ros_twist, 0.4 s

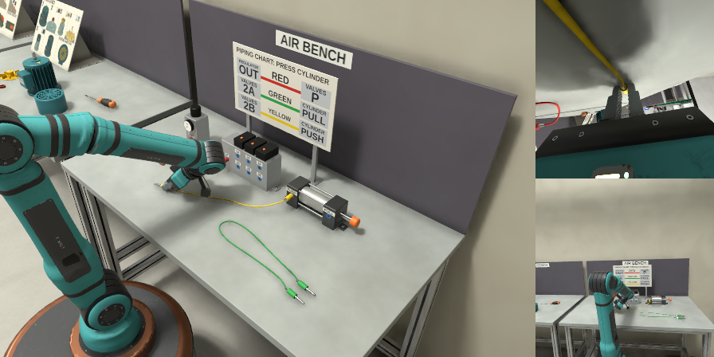R 363 157 16, -42 62 -67, -82 -57 0, 13. Camera -26 -980 893, 46 66 -59, 83 -56 1

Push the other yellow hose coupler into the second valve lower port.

twist: {linear: {x: 0.059, y: -0.046, z: 0.074}, angular: {x: -0.01, y: 0.00, z: -0.84}}
gripper: {position: 0.000}
